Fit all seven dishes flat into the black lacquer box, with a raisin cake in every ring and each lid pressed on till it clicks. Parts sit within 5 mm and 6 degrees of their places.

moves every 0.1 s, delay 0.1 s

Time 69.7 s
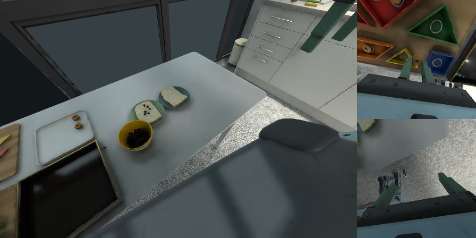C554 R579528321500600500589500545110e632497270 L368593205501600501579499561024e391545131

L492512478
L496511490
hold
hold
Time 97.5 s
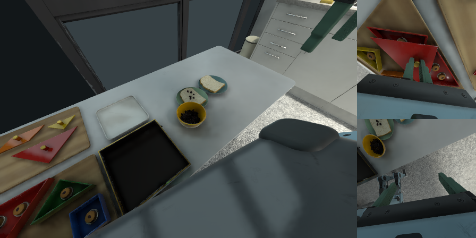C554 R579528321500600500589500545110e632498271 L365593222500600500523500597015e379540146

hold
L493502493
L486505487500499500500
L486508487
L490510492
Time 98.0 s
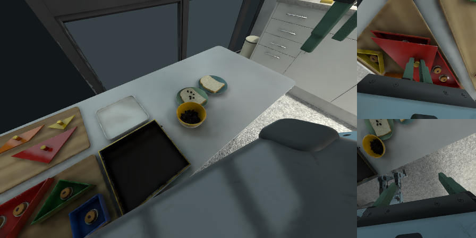C554 R579528321500600500589500545110e632498271 L361595218500600500522499598015e381541144

L495509496
L499507499
L500506500
L500505500
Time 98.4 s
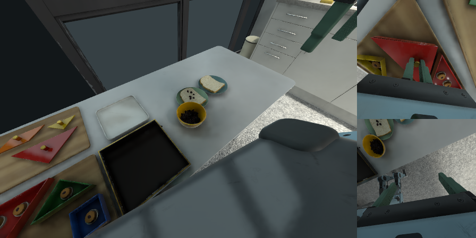C554 R579528321500600500589500545110e632498271 L359598217500600500522500598015e381541143

L500505500
L500506500
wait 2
L500494500
L501481500
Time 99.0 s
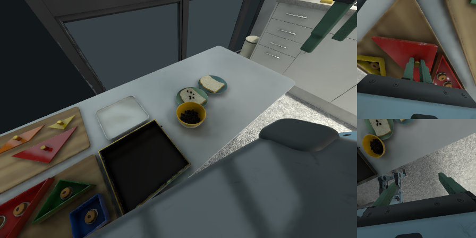C554 R579528321500600500589500545110e632498271 L359598217500600500522500598015e381541143

L505468503500501500500
L513465507500504500500
L527474515500509500500
L540486522499515500500
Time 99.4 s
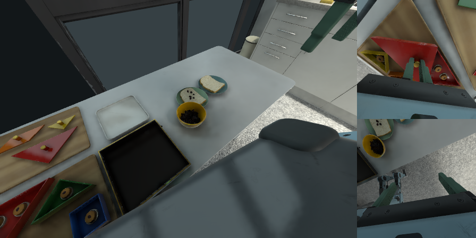C554 R579528321500600500589500545110e632498271 L363586219500600501526499597015e380540145

L547494525499520500500
L548498525500522500500
L549499526500524499500
L549499526500525499500
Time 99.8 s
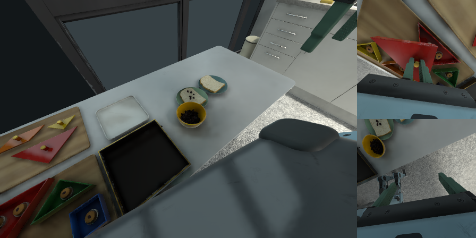C554 R579528321500600500589500545110e632498271 L383583230499600500553501585015e374537156

Re500500500 L548499526500524499500e486489541
L548499525500524499500
L548497526501524500500
L548499526500524499500
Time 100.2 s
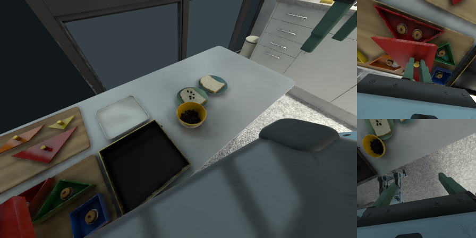C554 R579528321500600500589500545110e632498271 L407583243499600500583501556015e369532176

L548499526500524499500
L548498526500524499500e502486562
L549498526500524499500e509484565
L548498526500524500500
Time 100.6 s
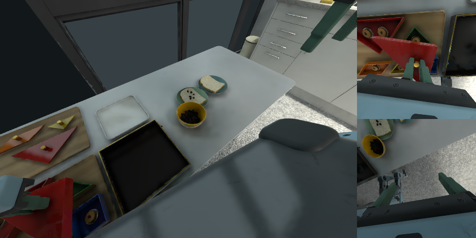C554 R579528321500600500589500545110e632497270 L428582254500600500597500523015e370526204

L548499526501524500500
L547499526501523499500
L547498526500521499500e529493556
L547498526500517499500
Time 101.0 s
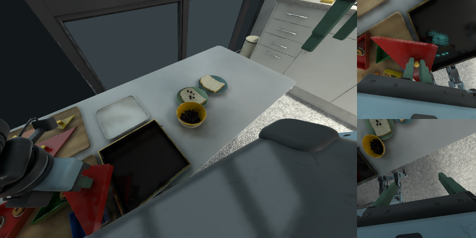C554 R579528321500600500589500545110e632497270 L449582266500600500599500488015e381523231

L545498525500511499500
L541499522500505499500
L531499517501502500500
L521499511
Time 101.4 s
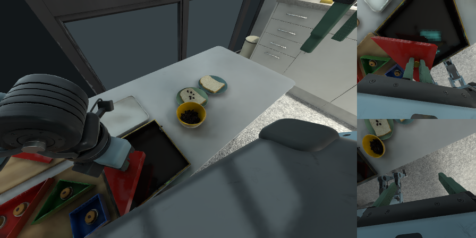C554 R579528321500600500589500545110e632498270 L466581275500600500597500477015e394522248

L510499506
hold
hold
hold
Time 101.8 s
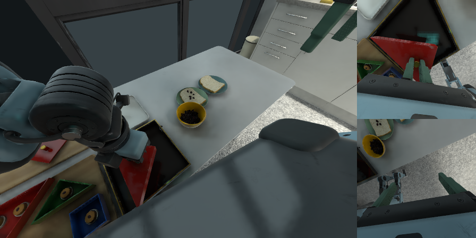C554 R579528321500600500589500545110e632498271 L469581277500600500597500477015e397522250

hold
L492501498
L483502496
L477503495500499500500e481501482
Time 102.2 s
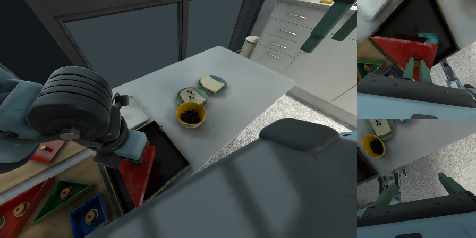C554 R579528321500600500589500545110e632498270 L466582276500600500597500477015e393523248

L476504495e481502481
L479506496e485504484
L484509496e489504488
L491512498
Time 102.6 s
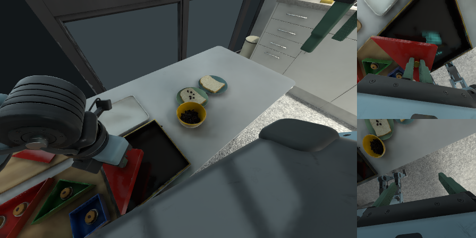C554 R579528321500600500589500545110e633497270 L457584274500600500597500478015e387524241

L497512499
L499508500
L500502500
hold
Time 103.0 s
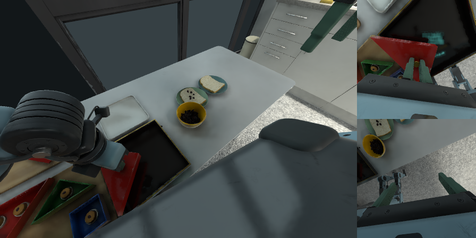C554 R579528321500600500589500545110e632498271 L455588274500600500597500478015e386526240

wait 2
L500500500
L500502500
L500504499
L500505500
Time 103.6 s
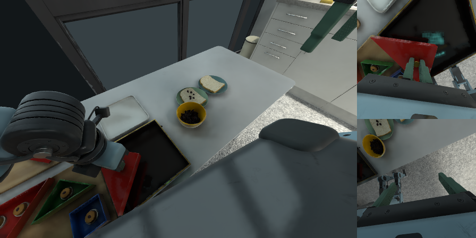C554 R579528321500600500589500545110e632498271 L456589273500600500597500478015e386527240

L500505500
L500505500
L500505500
L500505500
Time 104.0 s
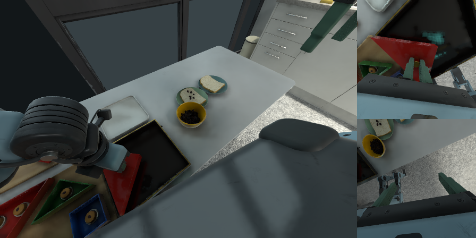C554 R579528321500600500589500545110e632498271 L455591274500600500597500478015e386528241

L500506500
L500506500
L500505500
L500504500
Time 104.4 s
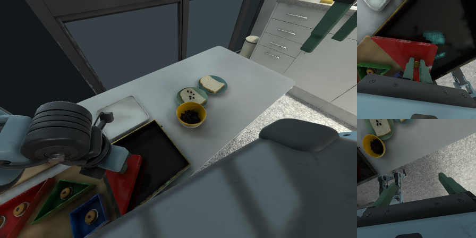C554 R579528321500600500589500545110e632498271 L455594274500600500597500478015e386530241

L501505500
L501505500
L500505500
L500505500
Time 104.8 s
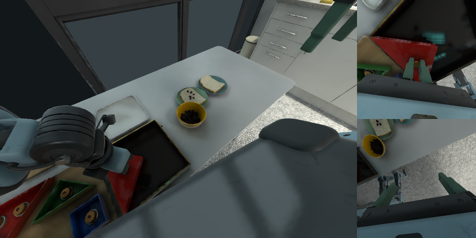C554 R579528321500600500589500545110e632498271 L456597274500600500597500478015e386531241

L500505500
L500503500
hold
hold
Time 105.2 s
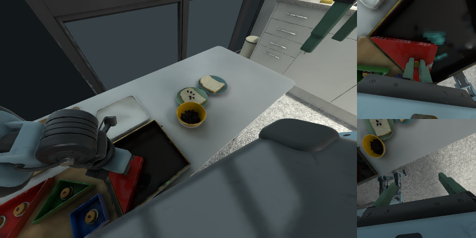C554 R579528321500600500589500545110e632498271 L456598274500600500597500478015e386532242

L500500500
hold
hold
hold
L500500500500500500519
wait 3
L499496500
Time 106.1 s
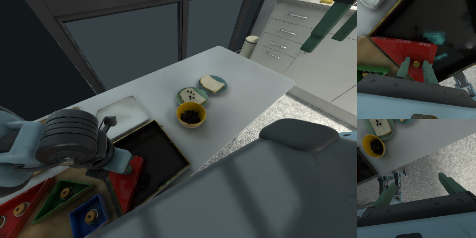C554 R579528321500600500589500545110e632498271 L456598274500600500597500478034e387532242

L498486500
L491479502500499500500
L475479506500496500500
L459485510500490500500
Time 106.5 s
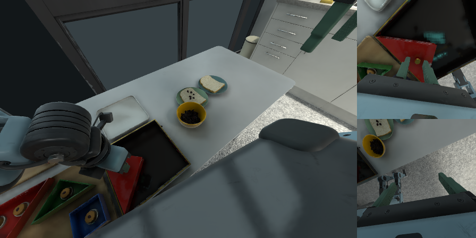C554 R579528321500600500589500545110e632498271 L452591274500600500598500479034e383529237

L451493512500483500500
L448498513499479500500
L447500513499477500500e485500471
L447501513500476500500e488500474
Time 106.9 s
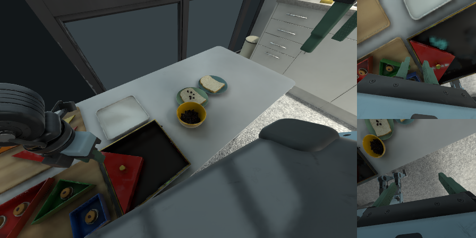C554 R579528321500600500589500545110e632498271 L428588280501600500600499510034e376529224

L447500513500476501500e491502479
L447500513500476501500e493501482
L447500513500476500500
L447501513500476500500
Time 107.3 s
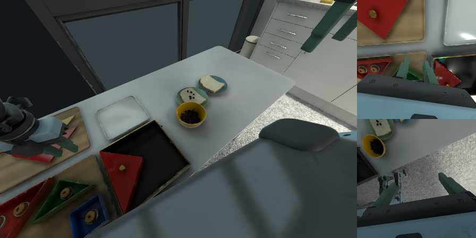C554 R579528321500600500589500545110e633498271 L405589286501600500590499544034e372530216

L447501513500476501500
L448502513500479501500
L453508512500486501500
L463514509500492501500
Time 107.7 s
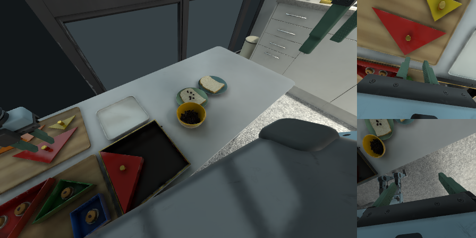C554 R579529321500600500589500545110e633498271 L385590290501600500573500568034e372532215

L479518506
L492516503
L499509501501500500500
hold
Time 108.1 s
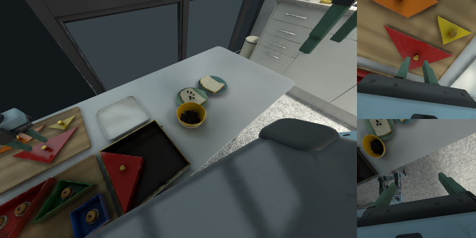C554 R579529321500600500589500545110e633498271 L377596292500600500570500571034e372535216

hold
hold
L499507500
L499515499
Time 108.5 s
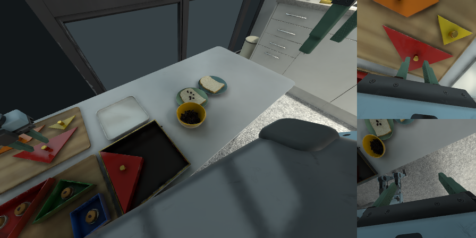C554 R579529321500600500589500545110e633498271 L377597292500600500570499571034e372536216

L499518499
L500516499e500503501
L501509500
hold
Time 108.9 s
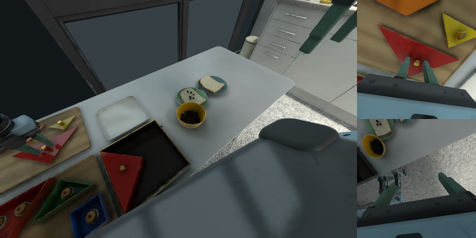C554 R579528321500600500589500545110e632498271 L377603292500600500570500571034e372537216

hold
hold
L500500500500500500466
hold
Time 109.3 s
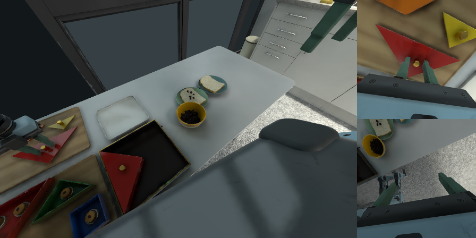C554 R579528321500600500589500545110e632498271 L377603292500600500570500571034e372537216

hold
hold
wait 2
L500499500
L499490500
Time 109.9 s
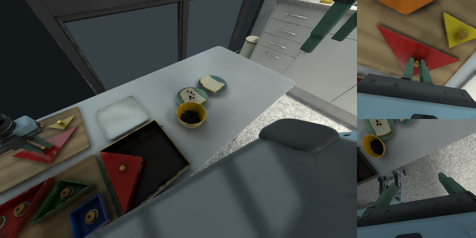C554 R579528321500600500589500545110e632498271 L377603292500600500570500571015e372537216

L500480499
L503476493
L506477486
L510484474
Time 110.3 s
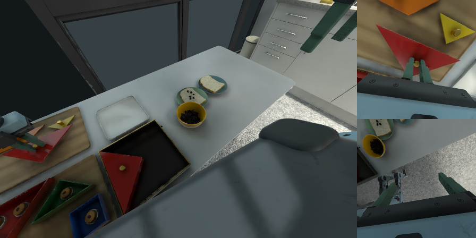C554 R579528321500600500589500545110e632498271 L378594289500600501570500571015e371533212

L514491464500499500500
L517496457
Re500500500 L519498455499499500500e495499461
L519500454499499500500e497499462
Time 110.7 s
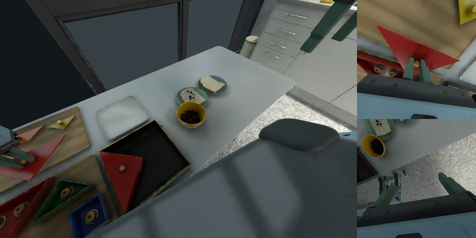C554 R579528321500600500589500545110e633498271 L385592272500600501569500572015e368533196

L519501454499499500500
L518501457500499499500
L516501462500499499500
L512500471
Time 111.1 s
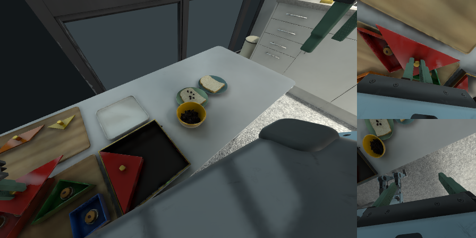C554 R579528321500600500589500545110e633498271 L393592253500600501568499573015e368534180

L508500481
L504500491499500500500
hold
hold
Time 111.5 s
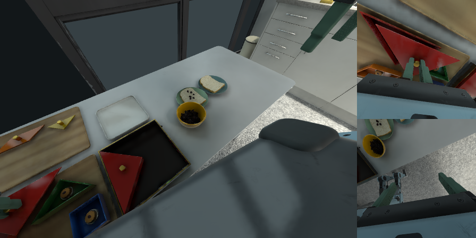C554 R579528321500600500589500545110e632498271 L395592248500600500568500573015e369535176

hold
L491502495
L483503491
L478504488
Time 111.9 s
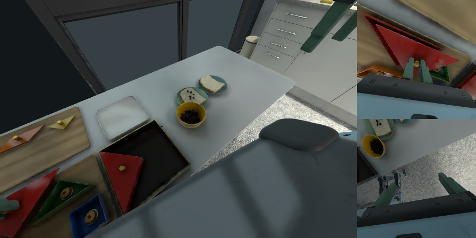C554 R579528321500600500589500545110e632498271 L391593246500600500568500573015e369536172

L477504488
L483507490
L490509494
L495509498
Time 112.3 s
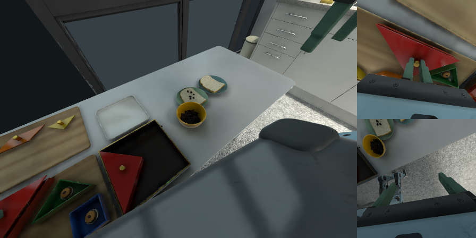C554 R579528321500600500589500545110e632498271 L384596242500600500568500573015e371537166

L498507500
L500505500
L500504500
L500505500
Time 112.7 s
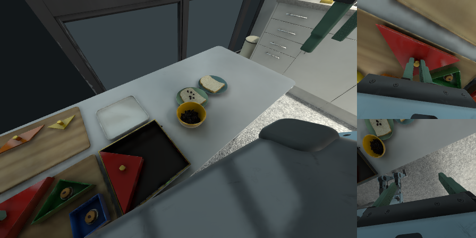C554 R579528321500600500589500545110e632498271 L383598242500600500568500573015e371538166

L500506500
hold
hold
L500494499
L501481500
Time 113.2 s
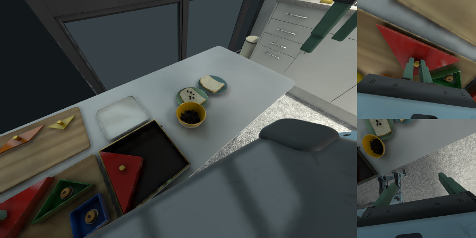C554 R579528321500600500589500545110e632498271 L383597242500600500568500573015e371537166

L502465502
L506459504
Re500500500 L518467513e496487519
L531480523
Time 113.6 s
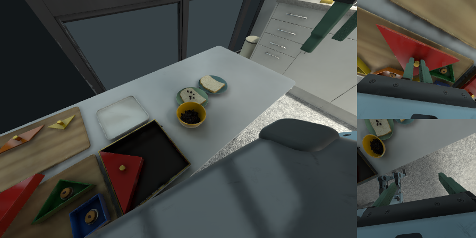C554 R579528321500600500589500545110e632498271 L387583245500600500568499573015e370534170

L539491529
L544497531
L545500531
L544500531e503487553
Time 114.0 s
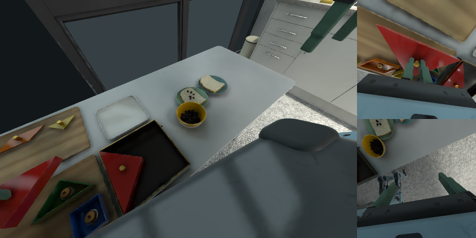C554 R579528321500600500589500545110e632498271 L403580256500600500568500573015e368529191

L543500531
L544499532
L545500531
L544499531e519491552
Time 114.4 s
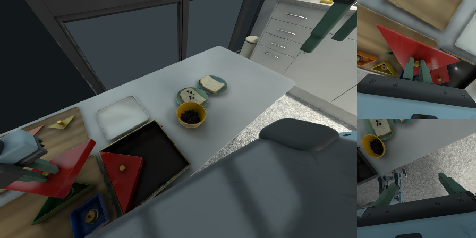C554 R579528321500600500589500545110e632498271 L422580270499600500568501574015e373525215

L543500531
L544499531
L544499532
L543501531500500499500
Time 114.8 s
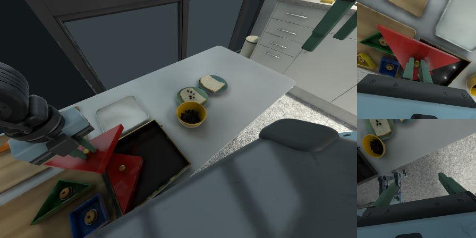C554 R579527321500600500589500545110e632497270 L441580283499600500568501574015e384522237

L540505529
L534510524e527503530
L522514516e519504520
L510515508e510506510
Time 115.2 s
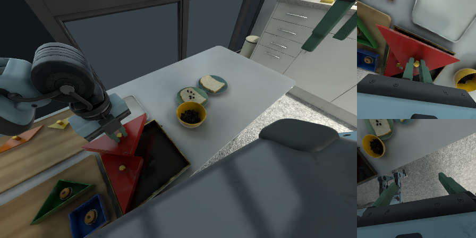C554 R579528321500600500589500545110e632498270 L458584296500600500568500573015e396524250

L503510502
hold
hold
hold
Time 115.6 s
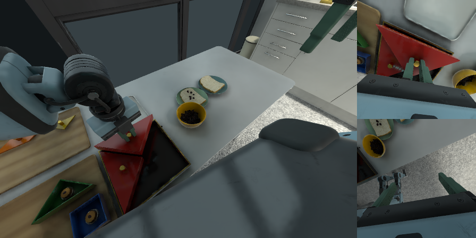C554 R579528321500600500589500545110e632498271 L459587296500600500568500573015e397526251

L499500500
L499502500
L499504500
L499505499
L499505499
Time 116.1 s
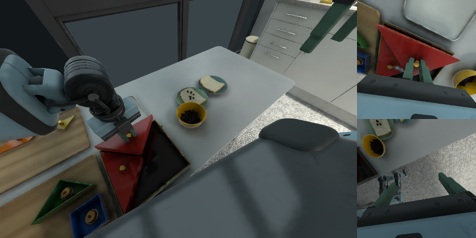C554 R579528321500600500589500545110e633498271 L459589296500600500568500573015e397526251

L500505500
L500505500
L500506500
L500506500
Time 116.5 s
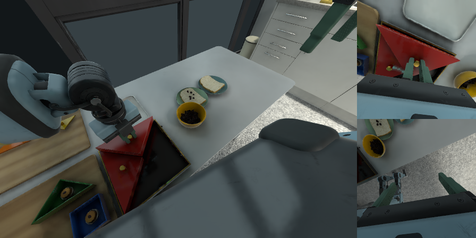C554 R579528321500600500589500545110e633498271 L459591296500600500568500573015e397528251

L500505500
L500504500
L500505500
L500505500
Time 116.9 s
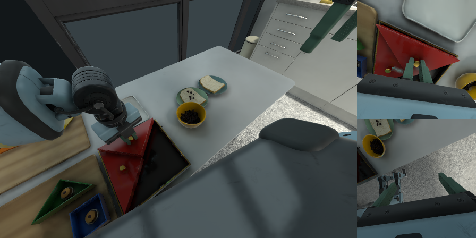C554 R579528321500600500589500545110e633498271 L458593296500600500568500574015e397529252

L500505500
L501505500
L501505500
L500505500
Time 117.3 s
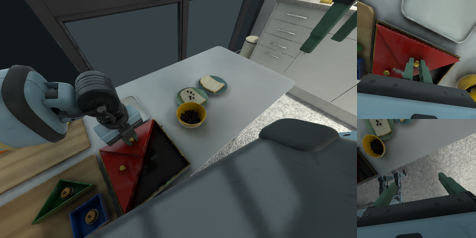C554 R579528321500600500589500545110e633498271 L459596296500600500568500573015e397531252

L499505500
L500505500
hold
L500502500
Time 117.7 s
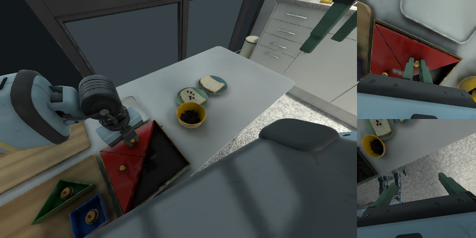C554 R579528321500600500589500545110e632498271 L459598296500600500568500573015e397531252

hold
hold
L500500500
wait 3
L500500500500500500519
hold
hold
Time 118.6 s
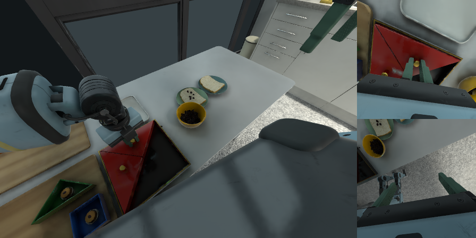C554 R579528321500600500589500545110e633498271 L459598296500600500568500573034e397531252

hold
L499496500
L498486499
L490479497500499500500
